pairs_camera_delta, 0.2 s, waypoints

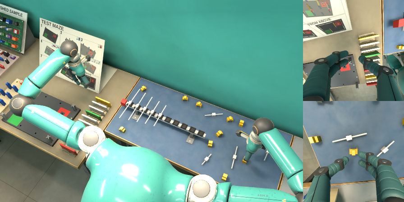R 421 229 1262, 5 57 82, 53 -72 46, 22, tips 0 -20 145, 12 19 147, -12 19 147. L -334 -86 1415, 5 57 82, 73 54 -42, 24, tips 0 21 145, 12 -20 146, -12 -20 147. Base. Camera 1262, -5 -57 -82

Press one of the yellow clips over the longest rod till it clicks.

R: position x=+2 y=+2 z=+2 rotation rx=-0.1 ry=+0.1 rz=-0.2 thumb thumb_x=+0 thumb_y=+0 thumb_z=+0 index index_x=+0 index_y=+0 index_z=+0 middle middle_x=+0 middle_y=+0 middle_z=+0 | L: position x=+0 y=+0 z=+0 grip=+1 thumb thumb_x=+0 thumb_y=-1 thumb_z=+0 index index_x=+0 index_y=+0 index_z=+0 middle middle_x=+0 middle_y=+0 middle_z=+0 | base forward=+0 left=+0 turn_left=+0.0
